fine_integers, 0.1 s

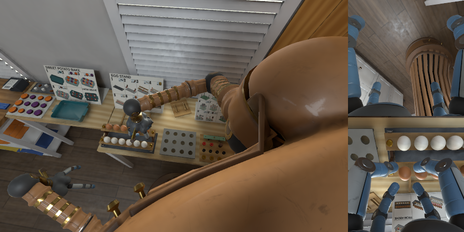R 488 -66 205, 6 2 -100, 100 6 6, 51, tips 0 -35 179, 35 0 179, 0 35 179, -35 0 179. L 434 417 132, 0 0 -100, 86 -50 0, 195, tips 0 110 179, 110 0 179, 0 -110 179, -110 0 179. Base. Camera 90 -38 991, 42 -28 -86, -56 -83 0
48790,-6597,20494,21319,22715,893,5089,0,-3513,17886,3475,-49,17866,4,3536,17915,-3528,-1,17925,43397,41682,13162,27222,15669,-37,19540,0,10977,17882,10984,0,17878,-1,-10982,17879,-10984,2,17878,0,0,0

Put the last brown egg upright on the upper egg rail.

46982,-4866,21934,21471,22874,281,5075,0,-3468,17891,3486,-49,17862,4,3523,17918,-3518,-1,17929,43458,41735,13112,27219,15664,-46,19540,0,10978,17881,10985,0,17878,-1,-10985,17878,-10984,2,17878,-7,2,-2
